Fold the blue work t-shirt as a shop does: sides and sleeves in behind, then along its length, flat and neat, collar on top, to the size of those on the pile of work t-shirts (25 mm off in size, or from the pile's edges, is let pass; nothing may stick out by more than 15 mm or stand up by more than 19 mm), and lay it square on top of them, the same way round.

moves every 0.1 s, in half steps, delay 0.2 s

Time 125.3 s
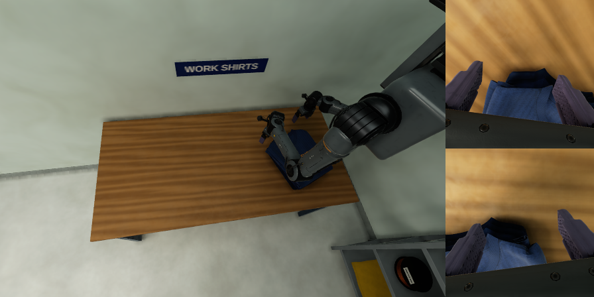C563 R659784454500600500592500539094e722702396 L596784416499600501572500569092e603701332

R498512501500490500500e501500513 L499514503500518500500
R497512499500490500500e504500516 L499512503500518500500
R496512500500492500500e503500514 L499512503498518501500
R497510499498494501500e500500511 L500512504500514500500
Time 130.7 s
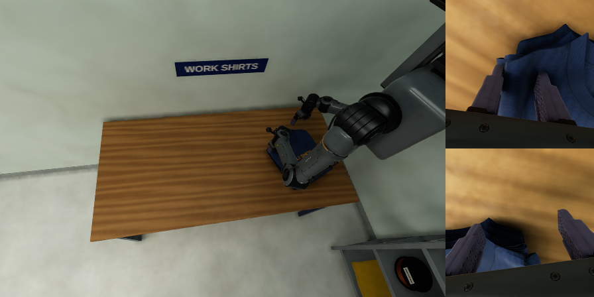C563 R658789454500600500586500550094e723702400 L609796401500600500587500550038e598699322

L505502502
L504502500500500500495
L505502502
L504502500
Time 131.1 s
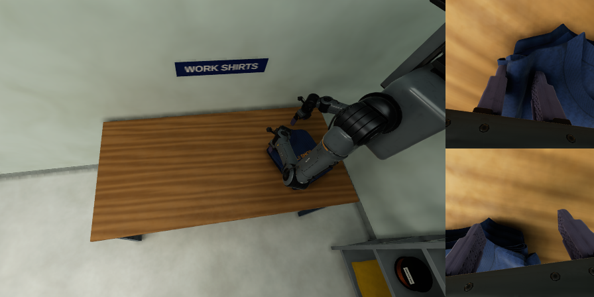C563 R658789453500600500586500550094e723702400 L610796401501600500586499550029e599699323

hold
hold
hold
L504500500499502503495
L505498502499502503490
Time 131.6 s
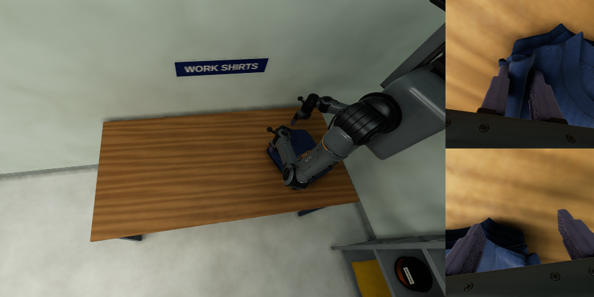C563 R658789454500600500586500550094e723702400 L610796401501600500586499550029e599700323

L508498503
L508496503500500500490
L503496503500500500495
L503496503500500500491
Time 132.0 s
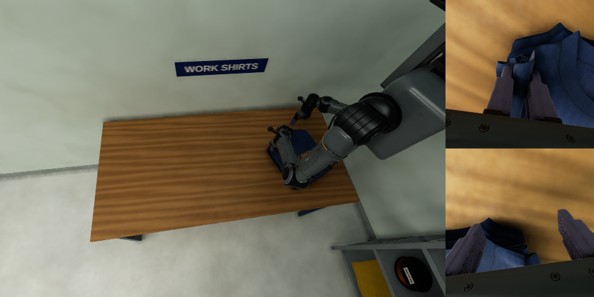C563 R658789454500600500586500550094e723702400 L611795402499600500587501550018e598700323

L505496502
L505498502500500500497
L503498503
L503500503
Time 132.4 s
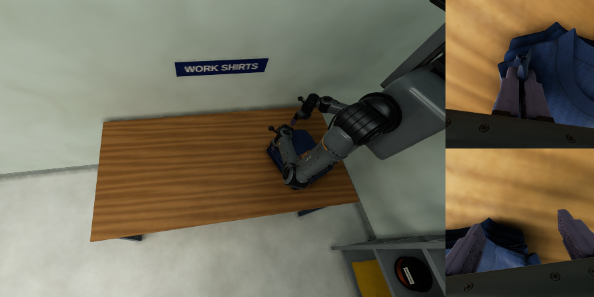C563 R658789454500600500586500550094e723702400 L612794402499600500587501550008e599700323

L503500503
L503500503
hold
hold
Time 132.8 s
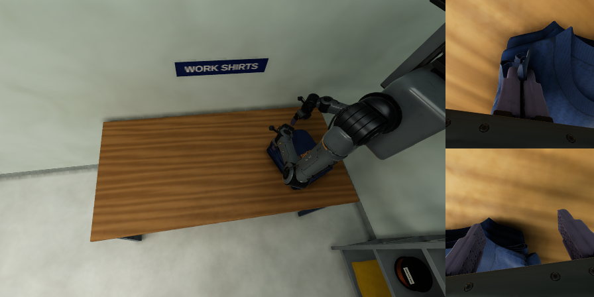C563 R658789453500600500586500550094e723702400 L613794403499600500587501550008e599700324

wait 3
L499496498
L498488496499498498500
L498484494
L498482494
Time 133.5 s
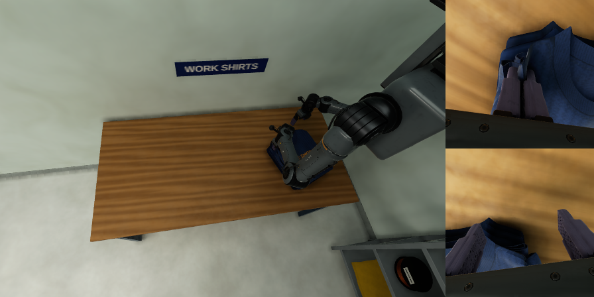C563 R658789454500600500586500550094e723702400 L613793403499600500587501550008e599700323

L497480493
L497480493
L498484494
L498488496
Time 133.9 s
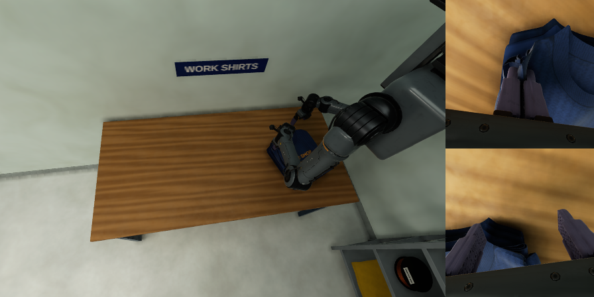C563 R658789454500600500586500550094e723702400 L612789401500600500586500551008e600699320

L497492499
hold
hold
hold
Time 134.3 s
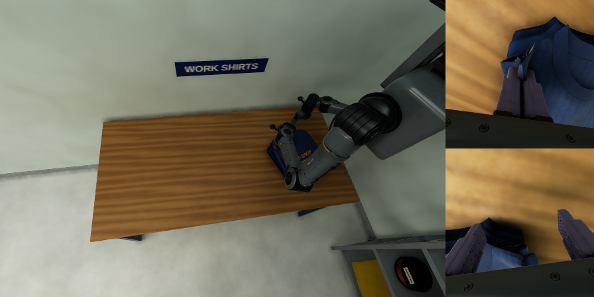C563 R658789453500600500586500550094e723702400 L612787401500600500586500551008e601699319

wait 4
Le488500503
Le469498513
Le458494519
L500500500e455492523
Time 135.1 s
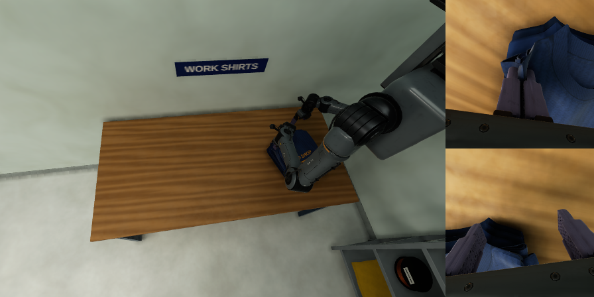C563 R658789453500600500586500550094e723702400 L612787400500600500586500550008e598699320

Le454492525
L500500500e453490528
Le453488532
Le452486535
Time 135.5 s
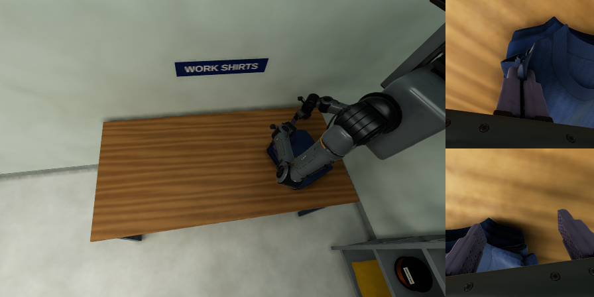C563 R658789454500600500586500550094e723702400 L612787401500600500586500550008e587697326

Le452484537
Le453480539
L500500500501500497500e459480532
L502504499505502491500e454478521
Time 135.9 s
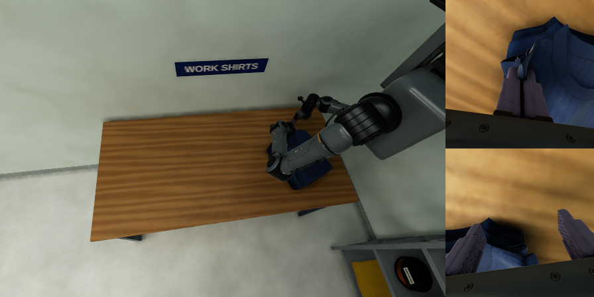C563 R658789454500600500586500550094e723702400 L612787401500600500586500550008e578694333

L495504504509502485500
L502504499510502483500
L503504501511500480500
L502504504512500478500
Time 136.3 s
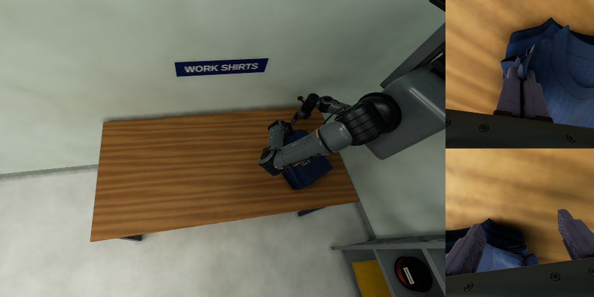C563 R658789454500600500586500550094e723702400 L612788401507600504586491550008e571690333

L502506504512500478500
L503506503514500475500
L502506504515500474500
L501504502517500473500
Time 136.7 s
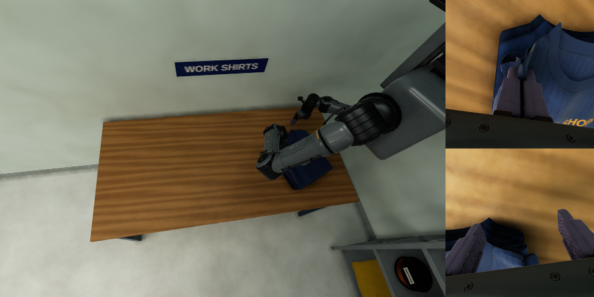C563 R658789454500600500586500550094e723702400 L613789401523596513584473548008e568688328

L502504504516500472500
L502506504516500472500
L501506502516500472500
L501504502516500472500
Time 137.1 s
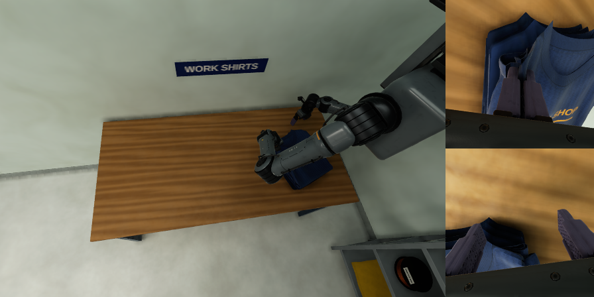C563 R658789453500600500586500550094e723702400 L613790402543587525576451543008e566687325

L502504504516500472500
L501504502515500472500
L501504502515500474500
L501504502515500474500
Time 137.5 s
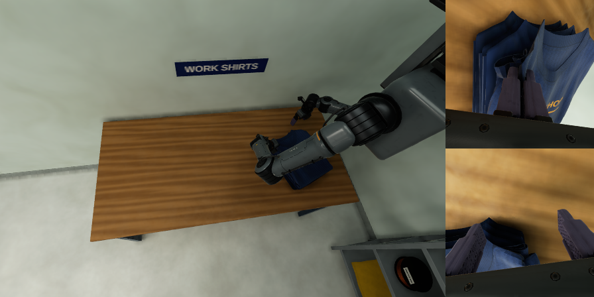C563 R658789454500600500586500550094e723702400 L613791402560573534563431536008e567688326

L503504501514500475500
L501504502512500478500
L498504501512500478500
L500504500511500480500
